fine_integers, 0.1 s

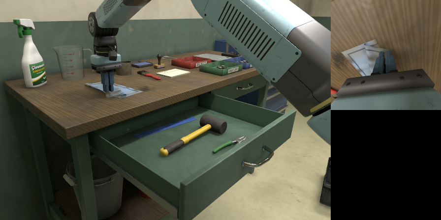R 713 -618 188, 0 1 -100, 77 64 0, 9. Camera 493 259 457, 1 -93 -37, -100 -1 1
71296,-61838,18795,-13357,-28388,-72,853

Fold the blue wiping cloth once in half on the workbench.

70700,-62405,20398,-13350,-28385,-82,2200
